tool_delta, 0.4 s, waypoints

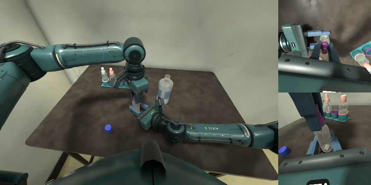R -18 406 316, -69 21 70, 71 0 70, 33. L -15 347 311, 0 100 0, -51 0 86, 22. Base. Head 5 45. Camera 440, 0 71 71, 100 0 0

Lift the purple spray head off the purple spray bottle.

R500500500500500500467 L500500500500500435478
